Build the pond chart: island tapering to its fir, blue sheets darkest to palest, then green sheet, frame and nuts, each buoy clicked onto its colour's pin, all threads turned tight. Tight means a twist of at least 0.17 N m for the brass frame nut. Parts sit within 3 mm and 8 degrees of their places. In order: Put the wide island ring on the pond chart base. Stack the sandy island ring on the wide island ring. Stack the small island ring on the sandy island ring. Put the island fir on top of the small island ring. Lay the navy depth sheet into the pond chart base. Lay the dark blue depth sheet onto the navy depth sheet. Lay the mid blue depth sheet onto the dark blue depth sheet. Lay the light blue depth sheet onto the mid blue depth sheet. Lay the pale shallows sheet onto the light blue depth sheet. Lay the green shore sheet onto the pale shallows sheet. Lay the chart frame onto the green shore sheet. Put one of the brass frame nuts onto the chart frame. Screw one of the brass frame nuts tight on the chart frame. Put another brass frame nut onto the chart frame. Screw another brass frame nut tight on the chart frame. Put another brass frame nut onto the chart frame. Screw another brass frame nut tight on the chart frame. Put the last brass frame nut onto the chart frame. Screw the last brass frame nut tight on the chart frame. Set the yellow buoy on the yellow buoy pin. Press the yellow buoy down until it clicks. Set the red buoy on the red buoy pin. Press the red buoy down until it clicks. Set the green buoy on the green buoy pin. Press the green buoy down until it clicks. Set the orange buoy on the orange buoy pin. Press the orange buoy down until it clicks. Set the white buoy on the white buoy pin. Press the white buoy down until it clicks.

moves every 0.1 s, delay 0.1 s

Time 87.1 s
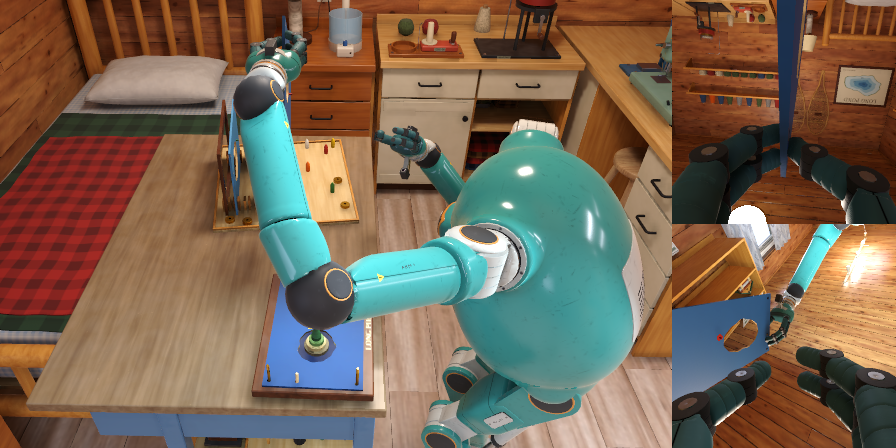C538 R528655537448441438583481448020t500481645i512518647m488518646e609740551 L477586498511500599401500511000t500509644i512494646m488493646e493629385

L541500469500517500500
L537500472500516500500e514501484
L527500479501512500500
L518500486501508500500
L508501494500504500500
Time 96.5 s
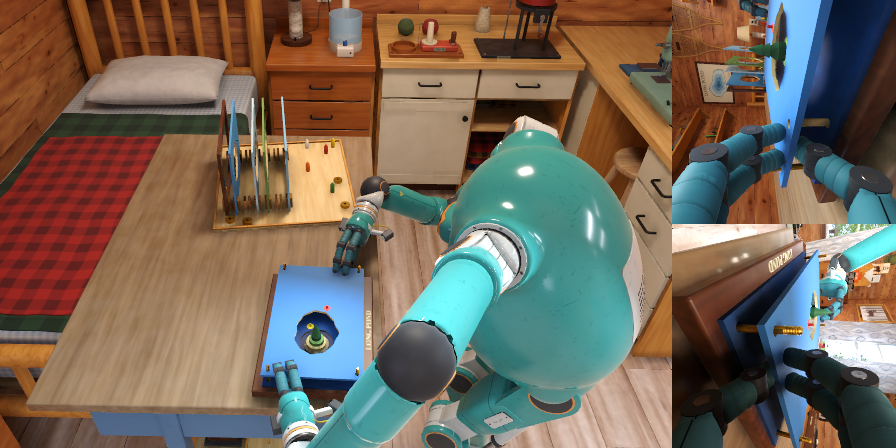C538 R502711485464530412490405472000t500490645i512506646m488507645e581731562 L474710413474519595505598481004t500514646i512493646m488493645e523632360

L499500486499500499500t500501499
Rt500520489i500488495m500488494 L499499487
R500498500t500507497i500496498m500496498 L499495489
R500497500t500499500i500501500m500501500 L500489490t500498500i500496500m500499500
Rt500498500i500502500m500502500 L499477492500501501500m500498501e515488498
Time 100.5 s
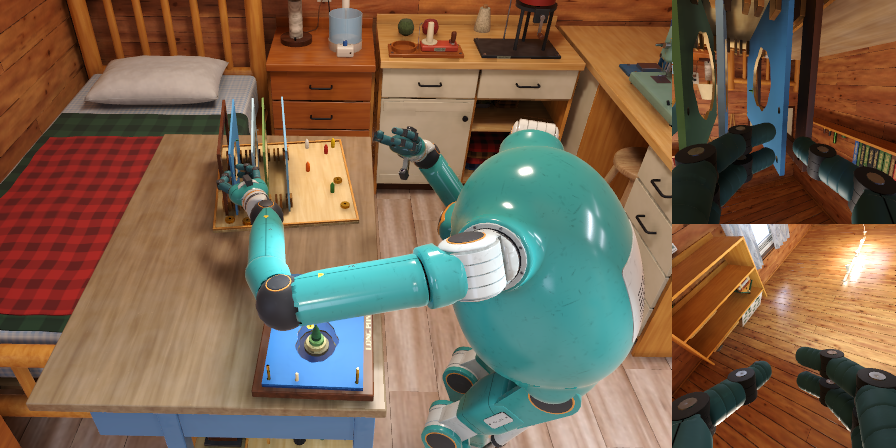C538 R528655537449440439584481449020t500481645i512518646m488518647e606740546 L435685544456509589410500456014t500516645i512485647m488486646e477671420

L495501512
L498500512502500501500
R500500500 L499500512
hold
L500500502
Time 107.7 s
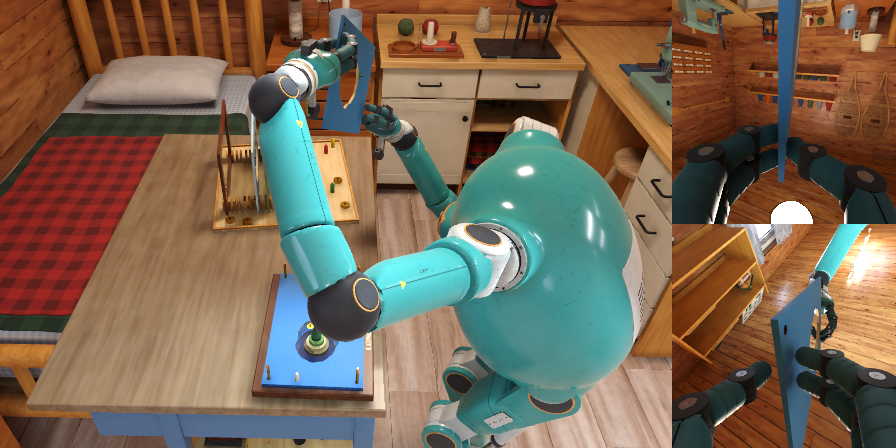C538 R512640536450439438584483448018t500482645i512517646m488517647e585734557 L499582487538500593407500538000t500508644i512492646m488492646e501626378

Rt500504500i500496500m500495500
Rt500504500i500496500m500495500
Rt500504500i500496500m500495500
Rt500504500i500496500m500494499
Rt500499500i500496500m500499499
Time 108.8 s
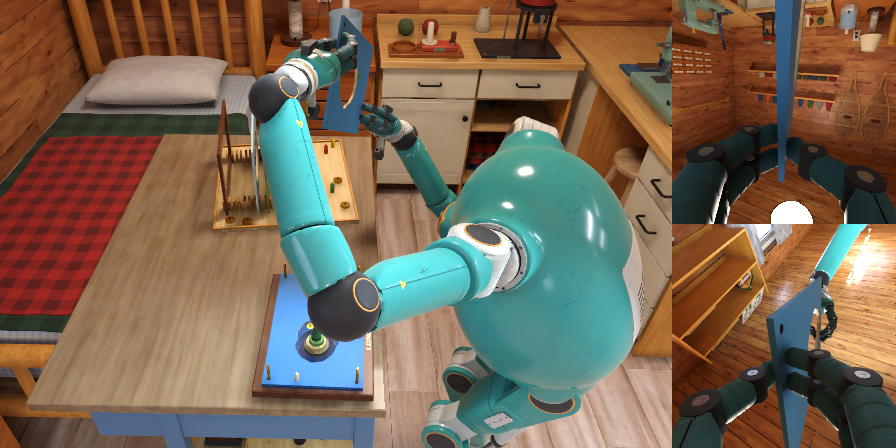C538 R512640536450439438584483448000t500490645i512508646m488507646e585734557 L499582487538500593407500538000t500508644i512492646m488492646e501626378

hold
Rt500523487m500481491
R499500500
hold
R500500500
Lt500480489m500521488
hold
R500501499500500499500 L499501499500499499500
R501505495499499496500 L496508493500497496500
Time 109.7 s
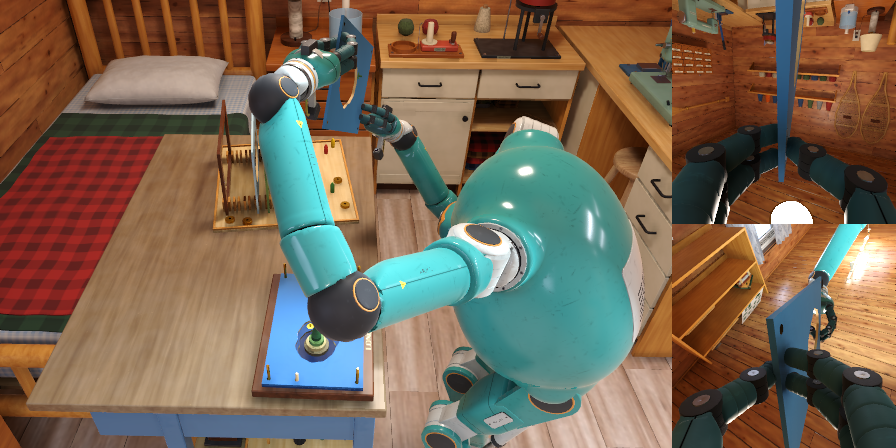C538 R512640536450439438584483448000t500490645i512508646m488507646e585734557 L499582487538500593407500538000t500508644i512492646m488492646e501626378

R503511490499497491500 L492517486500494492500
R505517483500495486500e518504507 L487529477499492486500
R505521478500494481500e521502510 L483538469499490482500
R504523477500493478500e520500515 L481544466499489479500e551506467
R504523476500492477500 L482546465499489478500
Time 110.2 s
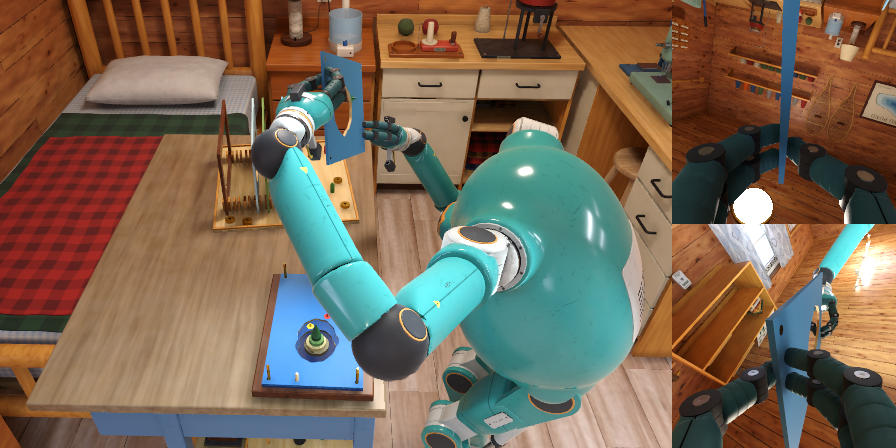C538 R514648527442452434581463455000t500490645i512508646m488507646e592735559 L492597476523495597406522524000t500508644i512492646m488492646e515629365

R503523476500492477500 L482548465499490478500
R501522477500493477500 L483549464498490478500
R499523477501493477500 L484552463498490477500
R498523477501493477500 L486554464498490477500e534501493
R497524478501493478500 L488554465498491478500
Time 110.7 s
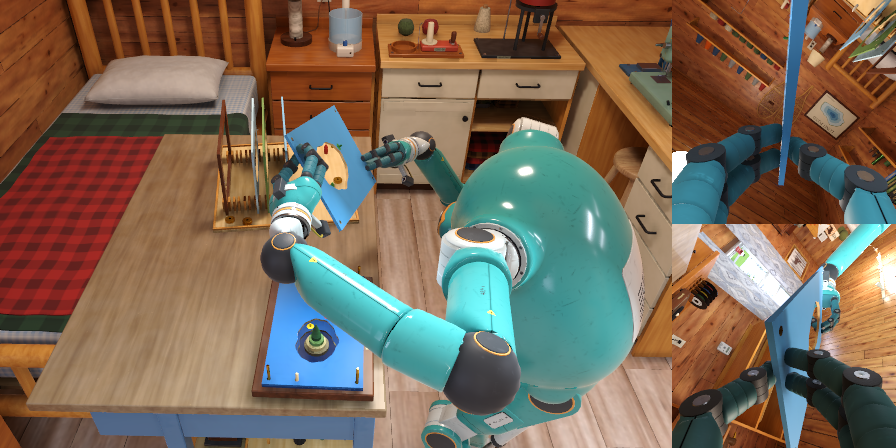C538 R515662514438478425565432466000t500490645i512508646m488507646e596733567 L482624456501491600421561506000t500508644i512493646m488492646e540630355

R496524478501494479500 L489553466497492479500
R494525479500494479500 L490553467497492480500
R493525480500495480500 L492552469497493481500
R493525481501495481500i500485493m500480490 L493552470497494481500e502496501
R492525481501495482500 L494551471497494481500e498498501
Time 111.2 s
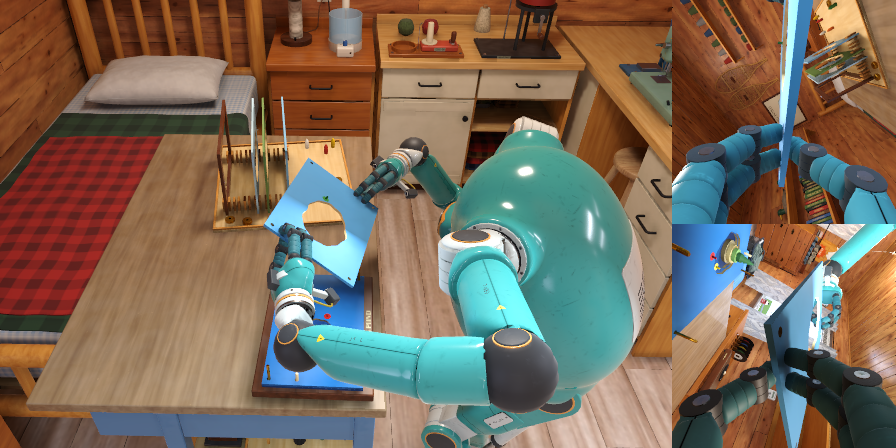C538 R512676502443502418538412472000t500490645i512507645m488507646e591732568 L476653438484498599449586493000t500509645i512493646m488493645e550628354

R491526482501496482500 L495551472497494481500e494498501
R490526482502496482500 L497551473497494482500
R489527482502496483500 L498551473497495482500t500478488m500519490
R489528482502496483500 L498551473497496482500
R488527483502496483500 L499549474498496482500
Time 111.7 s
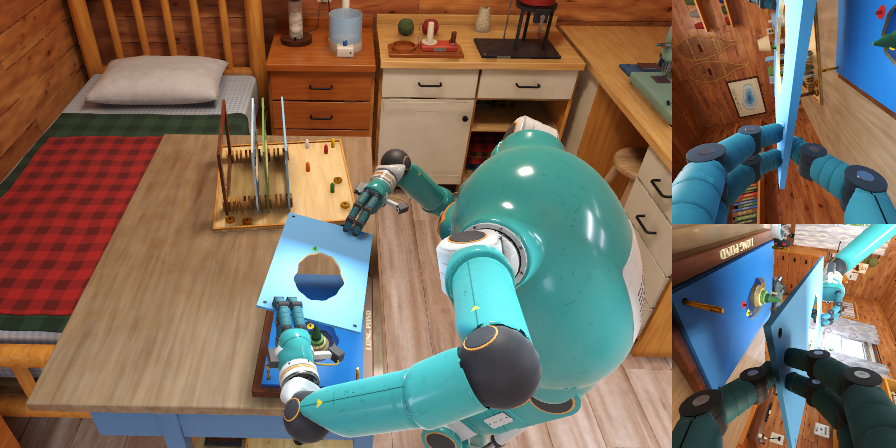C538 R507691492454520413509404473000t500490645i512507645m488507646e583730566 L474682423475510596483598486000t500509645i512493646m488493645e545628355

R488525484501497485500 L500546476497496483500
R491519487501498488500 L500534482497498487500e485506501
R494513492501499492500 L500522488497499491500
R497506496 L500511494
R500502499501501499500
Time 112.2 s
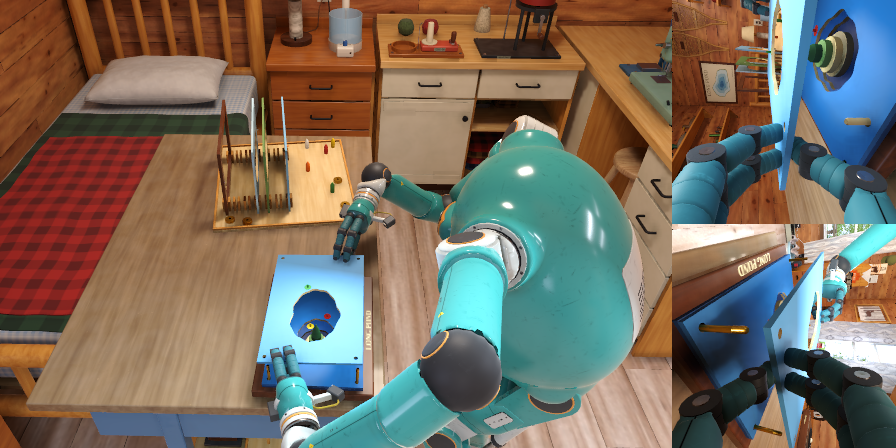C538 R502702484465530412489405472000t500490645i512507645m488506646e576729562 L474701413474519595507598482000t500509645i512493646m488493645e535630356

Lt500477487m500517491
hold
R500500501
R500502502501500501500 L501502500
R501503502502500502500 L501504500501500501500
R501504502502501502500 L501505500501500502500
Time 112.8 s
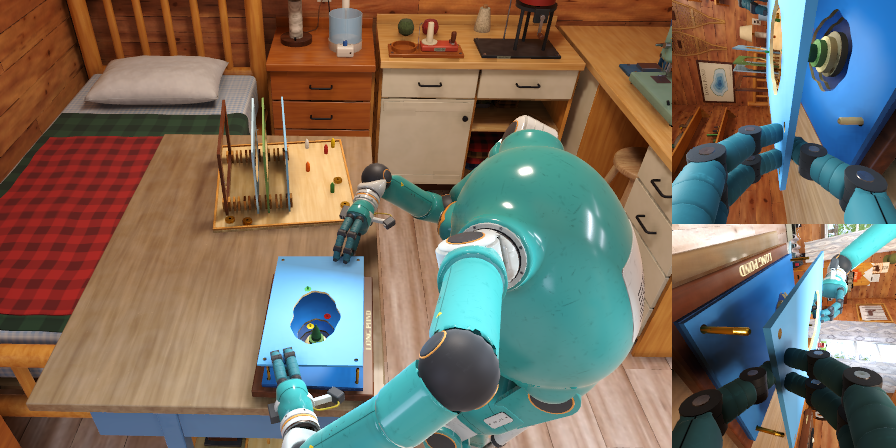C538 R502702484464531412489405471000t500490645i512507645m488506646e576729562 L474702413474520595507598481000t500509645i512493646m488493645e534631356

R502505501502501502500i500486494m500481489 L501506500501500503500
R502505501501500503500 L502506500501500503500
R501505502501500502500 L501505500
R500505502 L500505500e491500503
R500505501 L500506499
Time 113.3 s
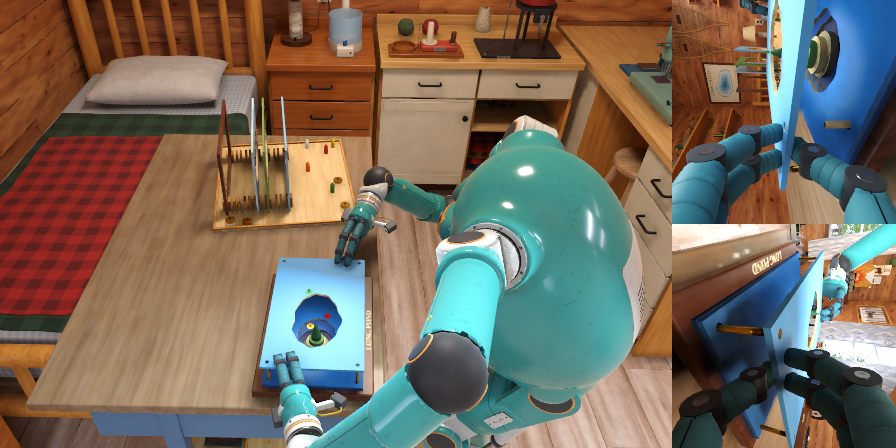C538 R503705485463531412493405469000t500490645i512507645m488506646e579730563 L475704414473517595503599484000t500509645i512493646m488493645e531632356

R500505501 L500506499
R500505501 L500506499t500477486m500516492
R501506501 L500506499
R500506501 L500506499
R500506501 L500506499
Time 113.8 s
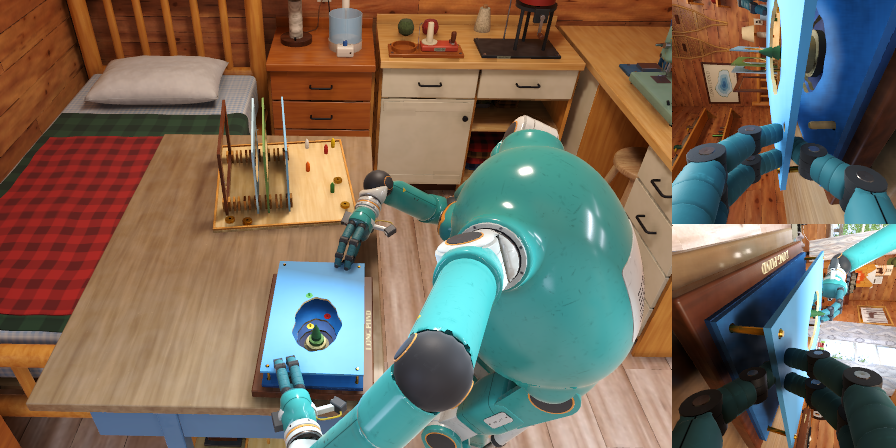C538 R503708485463532413493405469000t500490645i512507645m488506646e581730562 L475708414473517595503599484000t500509645i512492646m488493645e527633358

R500505501 L500505499
L501502499500500500500
hold
hold
Rt500524486i500487495m500481489
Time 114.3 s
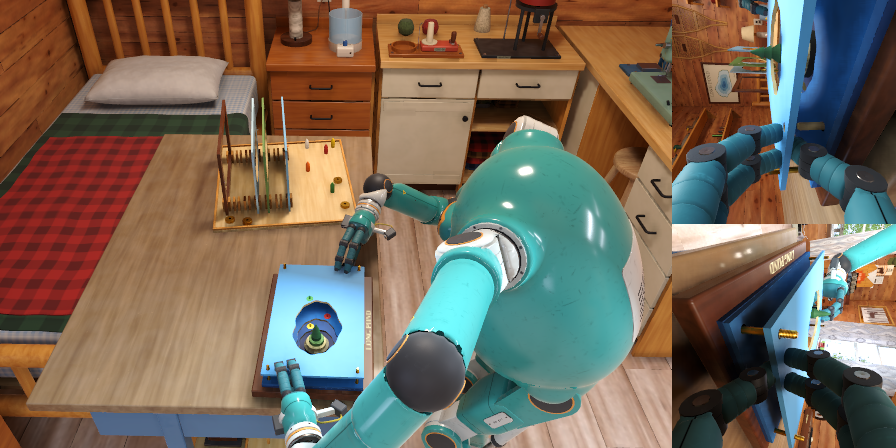C538 R503710485463532413493405469000t500490645i512507645m488506646e582731562 L475710414473516595503599484000t500509645i512492646m488493645e525634358

Lt500486493i500510496m500510496
L500498499t500497499i500502499m500502499
L500497499t500501500i500499500m500499500
L500498500t500502500i500497500m500498500
L499499498t500503499i500496500m500497500
L499500493m500497500
L500500488m500498500
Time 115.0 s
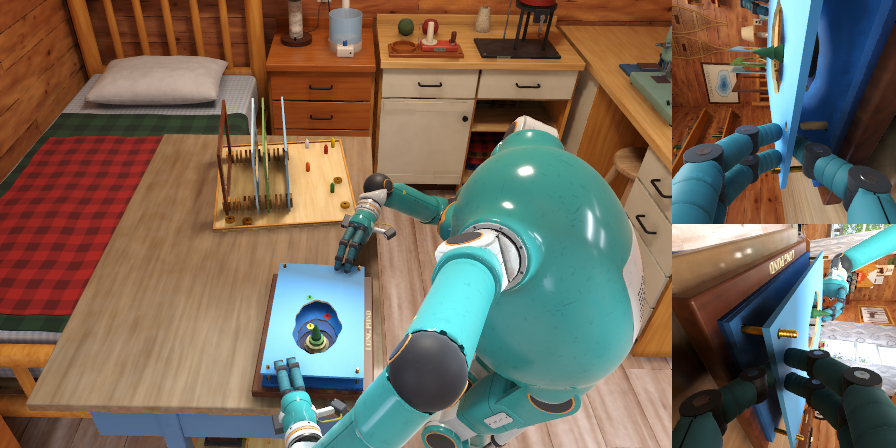C538 R503710485463532413493405469000t500490645i512507645m488506646e582731562 L475709413473517595503599484006t500513646i512490646m488491645e526634358

L500500487
R500499500t500515492i500492497m500488494 L499498488
R500498500t500503499i500499500m500498499 L499495490i500499500
R500497500t500499500i500501500m500501500 L499487491m500498501
Rt500498500i500502500m500503500 L499474492t500501500i500498500e517486499
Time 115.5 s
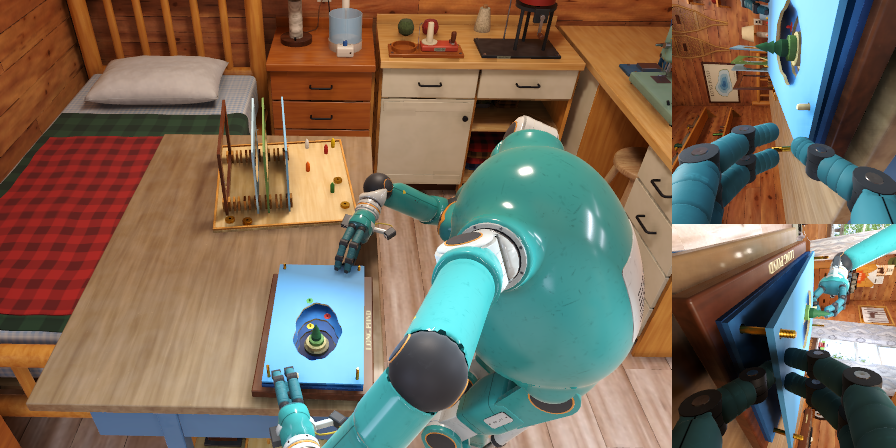C538 R503710485463532413493405469001t500489645i512508646m488507646e581731562 L474708407473517595503599484009t500514645i512488646m488489645e526633358

R501499503t500497500i500504500m500503500 L497466503499501501500m500497501e522483499
R501500508t500498499m500503500 L493466524497503503500e521486499
R501500511i500502500 L489469542497505504500e514491499
R500501512t500500499 L488473550496505504500
R500500512 L487474552496505505500
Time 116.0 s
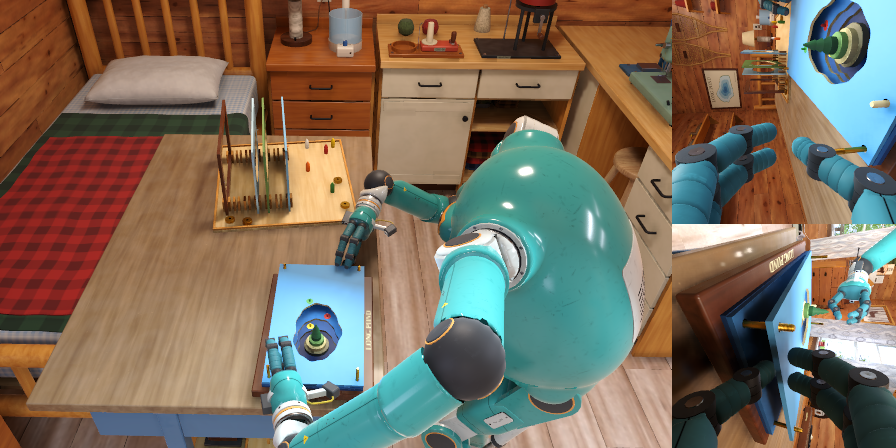C538 R503709488463532413493405468009t500485645i512511646m488510646e582730564 L471692415476519595499598480013t500515645i512486646m488486646e536626357

R501496511m500502500 L487474553496505505500
R501489511i500502500m500503500 L488474553496505505500
R501477511500500501500i500502501 L488475553496505505500
R504469514500501505500t500496501i500506501m500506501 L489477555496505507500
R510470522500503512500 L490480556496505509500
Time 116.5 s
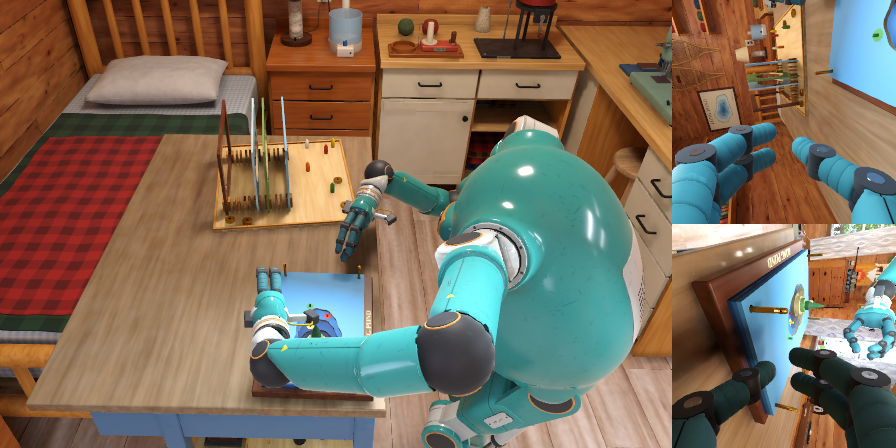C538 R503704494462532413493405468011t500485645i512513646m488513646e581728568 L465678444484525595488596473013t500515645i512486646m488486646e532626359

R515473529499505518500 L492484557497505511500
R518477532499506522500i500502500 L494487558497505513500
R519479533499507524500m500501500 L496491559498505516500
R518481531499507524500e541511496 L498497559498505519500
R517482529499507524500 L500501559498505521500
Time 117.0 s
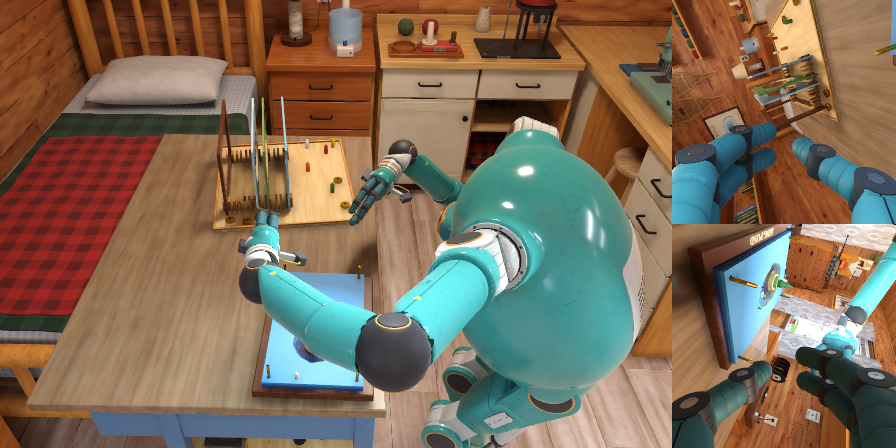C538 R511689509446516417522408468019t500481646i512518647m488518647e595730574 L461670475487528595464588470013t500515645i512486646m488486646e514633364

R516483527499506524500 L502505557499505523500
R515484524499506524500 L504509555500506525500
R514485522499507524500 L506513553500506525500
R512486519499507524500 L506515548500505525500
R511488517499507524500 L507516546501505525500
